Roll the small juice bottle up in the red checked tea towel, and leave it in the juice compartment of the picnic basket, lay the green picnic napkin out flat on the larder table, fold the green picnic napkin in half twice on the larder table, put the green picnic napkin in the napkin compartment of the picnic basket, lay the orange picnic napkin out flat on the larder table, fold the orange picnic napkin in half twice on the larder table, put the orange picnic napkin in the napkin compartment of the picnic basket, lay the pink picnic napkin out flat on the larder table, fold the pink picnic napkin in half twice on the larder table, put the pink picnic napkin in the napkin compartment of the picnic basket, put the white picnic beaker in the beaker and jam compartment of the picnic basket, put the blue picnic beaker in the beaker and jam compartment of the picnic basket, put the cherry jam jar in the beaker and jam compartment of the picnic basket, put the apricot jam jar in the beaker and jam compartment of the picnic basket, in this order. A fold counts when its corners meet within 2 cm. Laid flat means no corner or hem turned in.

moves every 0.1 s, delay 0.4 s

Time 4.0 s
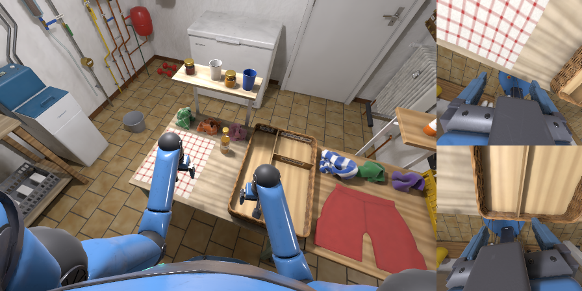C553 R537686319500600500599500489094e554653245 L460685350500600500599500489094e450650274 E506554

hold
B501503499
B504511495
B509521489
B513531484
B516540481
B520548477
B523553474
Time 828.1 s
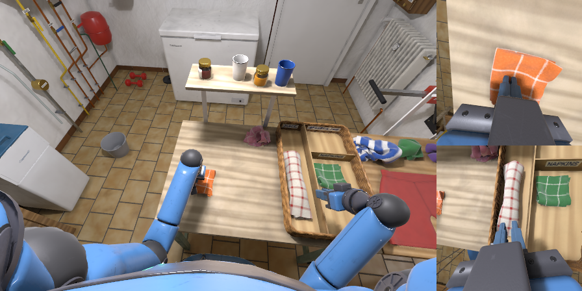C553 R591659318488585551599505515013e551652239 L474699351494599515599507489005e452652268 E506554

L500504500
L500503500
L500502500
L499501500
L498501501500500499500
L497501501
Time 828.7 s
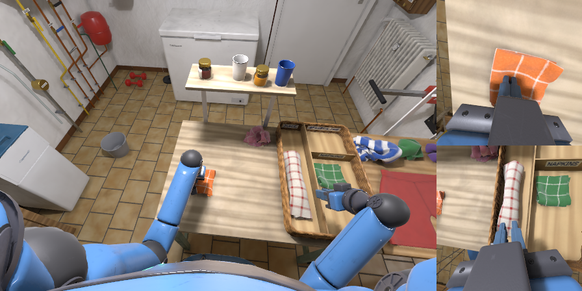C553 R591659318488585551599505515013e551652239 L474700351494599515599507489005e452652268 E506554

L495501500
L493502500500500499500
L492502501
L490502501500500499497
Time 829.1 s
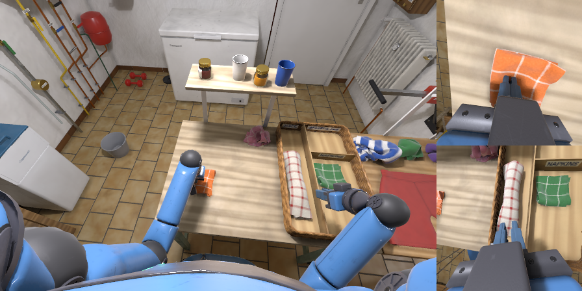C553 R590659318488585551599505515013e551652239 L473701352495599515599506489005e451652268 E506554

L489501501500500498500
L487501501500500498500
L487502501500500498507
L486501501499500498500
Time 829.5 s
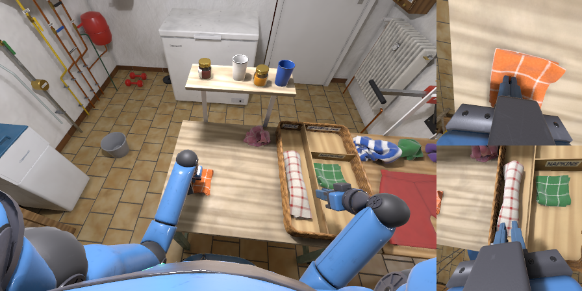C553 R590659318488585551599505515013e551652239 L470701352497599515599505489005e451652267 E506554

L485501501499500498500
L485501501500500498500
L484501501500500498500
L484502502500500498500
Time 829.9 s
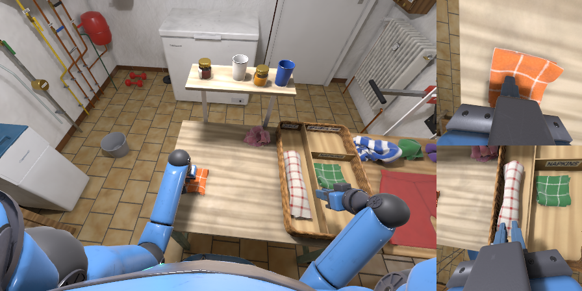C553 R590659318488585551599505515013e551652239 L465701353500599514599501489000e450652266 E506554

L484502502500500498500
L485502501500500498500
L485502501500500498500
L485502501499500498500
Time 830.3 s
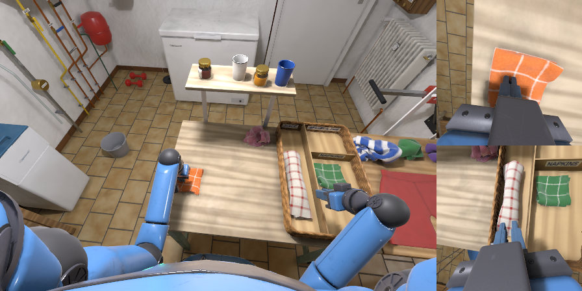C553 R590659318488585551599505515013e551652239 L457701354504599514599497489004e448652266 E506554

L486502502499500498500
L488502502500500498500
L489503501
L490503500500500499500
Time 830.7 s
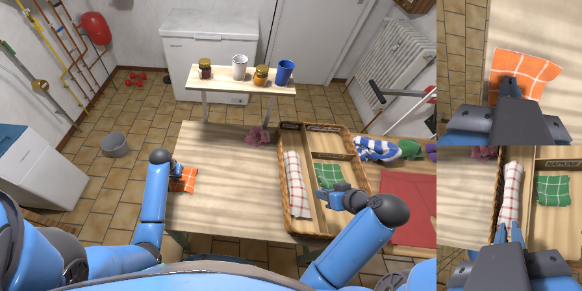C553 R590659318488585551599505515013e551652239 L452701354507599514599494489004e447652267 E506554

L491503500499500498500
L492503501
L493502501
hold
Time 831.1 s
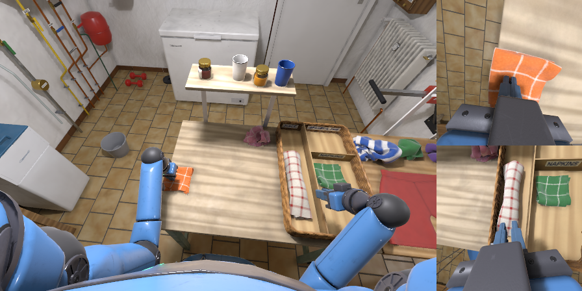C553 R590659318488585551599505515013e551652239 L447701355510599514599491489004e446652268 E506554

L497502500
hold
hold
hold
